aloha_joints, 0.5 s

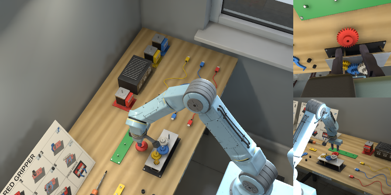R joints 12 39 18 105 -30 46 2, 566 9 88, -1 0 -100, 5 -100 0, 36. Torso joints 485. Camera 119 715 1603, 29 -51 -81, -89 -45 -4
[0.208, 0.683, 0.321, 1.826, -0.526, 0.801, 0.034, 0.50, 0.485]

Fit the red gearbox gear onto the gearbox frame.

[0.193, 0.725, 0.298, 1.829, -0.531, 0.739, 0.068, 0.50, 0.485]
